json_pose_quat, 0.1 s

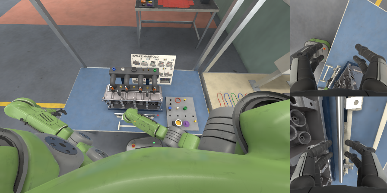R 380 45 41, 34 -7 -94, -92 17 -34, 32, tips 18 -24 147, 18 24 146, -18 24 147, -18 -24 147. L 335 517 237, 0 -1 -100, 98 18 0, 84, tips 18 50 146, 18 -50 147, -18 -50 147, -18 50 147. Base. Camera 94 -7 927, 45 -7 -89, -14 -99 0
{"right": {"position": [0.380, 0.045, 0.041], "rotation": [0.109, -0.630, 0.757, -0.135], "gripper": 0.032, "thumb": [0.018, -0.024, 0.147], "index": [0.018, 0.024, 0.146], "middle": [-0.018, 0.024, 0.147], "ring": [-0.018, -0.024, 0.147]}, "left": {"position": [0.335, 0.517, 0.237], "rotation": [0.002, 0.638, 0.770, -0.002], "gripper": 0.084, "thumb": [0.018, 0.050, 0.146], "index": [0.018, -0.050, 0.147], "middle": [-0.018, -0.050, 0.147], "ring": [-0.018, 0.050, 0.147]}, "base": [0.000, 0.000, 0.000]}

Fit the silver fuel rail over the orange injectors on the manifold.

{"right": {"position": [0.379, 0.045, 0.029], "rotation": [0.110, -0.630, 0.757, -0.135], "index": [0.018, 0.024, 0.147]}, "left": {"position": [0.335, 0.518, 0.237]}, "base": [0.000, 0.000, 0.001]}
